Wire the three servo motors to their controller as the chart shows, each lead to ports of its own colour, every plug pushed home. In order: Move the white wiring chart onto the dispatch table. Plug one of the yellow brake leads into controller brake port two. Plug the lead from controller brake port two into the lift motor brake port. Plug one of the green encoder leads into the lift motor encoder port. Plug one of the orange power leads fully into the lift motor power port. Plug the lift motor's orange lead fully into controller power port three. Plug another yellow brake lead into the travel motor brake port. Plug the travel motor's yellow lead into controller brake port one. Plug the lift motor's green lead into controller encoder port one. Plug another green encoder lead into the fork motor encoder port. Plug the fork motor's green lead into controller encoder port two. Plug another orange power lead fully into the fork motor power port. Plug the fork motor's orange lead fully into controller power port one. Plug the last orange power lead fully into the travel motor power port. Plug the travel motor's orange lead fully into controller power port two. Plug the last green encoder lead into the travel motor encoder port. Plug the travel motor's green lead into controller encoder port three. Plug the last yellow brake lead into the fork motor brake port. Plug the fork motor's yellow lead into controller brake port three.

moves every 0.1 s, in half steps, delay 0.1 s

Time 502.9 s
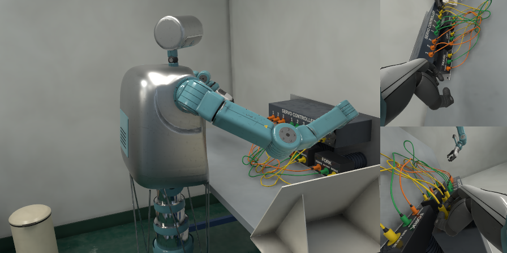C516 R623630611526589537457476587002t520534606i518558608m507545562e564603538 L537625731512597522412500547012t518472606i518434608m507456574e441568739

R509498501
Rt499512494i503487492
R504500500t500504499i501495498
R502500499t500499500i500501500
R499502498t500499500
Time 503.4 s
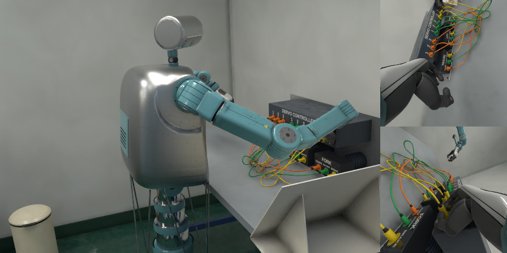C516 R622630611526589538457476587003t520533606i518558608m507545562e564603538 L537625731512597522412500547012t518472606i518434608m507456574e441568739

R500502500t500498500i500501500
Rt500497500i500502500
R499498498t499494500i499506499m500500502
R485484489t498495500i499507499m500499506
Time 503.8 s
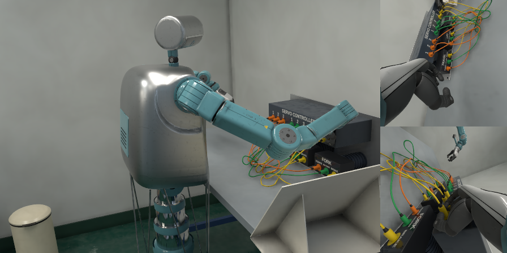C516 R623630611526589537457476587008t520530606i518561608m507545562e563604538 L537625731512597522412500547012t518472606i518434608m507456574e441568739

R468470479t498498501i499504500m500499508
R452470472m500499507
R441478472500500500500t499501500i500499500m500500505e473506440
R432478471497508499500m500500504
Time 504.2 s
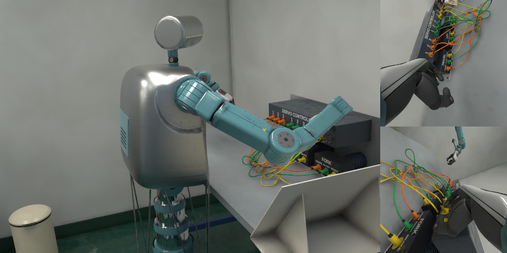C516 R615625606527589537458476587013t518527607i517567608m507543571e561605531 L537625731512597522412500547012t518472606i518434608m507456574e441568739

R428468471494516500500
R435452472492522501500
R452438472490526502500
R471426464489530504500
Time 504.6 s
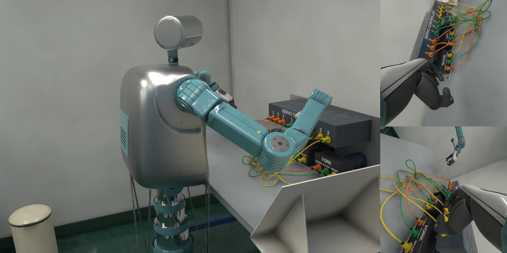C516 R601617600532590529469481593012t517528606i517566608m507543574e554604516 L537625731512597522412500547012t518472606i518434608m507456574e441568739

R483420453489530504500
R488422438491526504500
R490426426493524503500
R487434419493522503500
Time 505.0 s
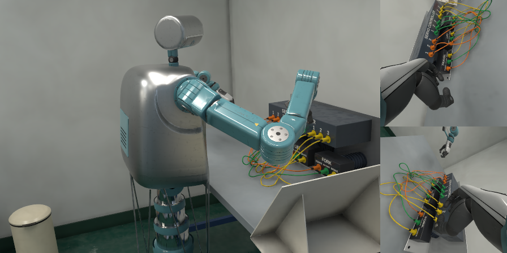C516 R598601588534593515490488599012t517528606i517566608m507543574e553594507 L537625731512597522412500547012t518472606i518434608m507456574e441568739

R485442415493522503500
R482448412493520505500
R479452411493520505500
R479456411491522506500
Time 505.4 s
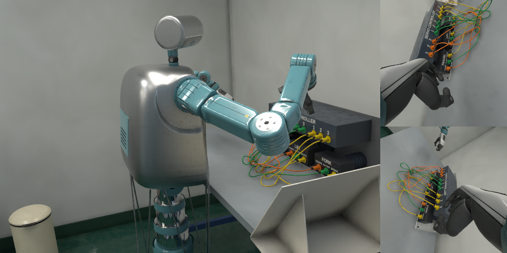C516 R594588570534594505506492600012t517528606i517566608m507543574e546583495 L537625731512597522412500547012t518472606i518434608m507456574e441568739

R479462416491522506500e420404440
R482472434493522505500e409370450
R487480456493520505500e424382472
R493490477495512504500
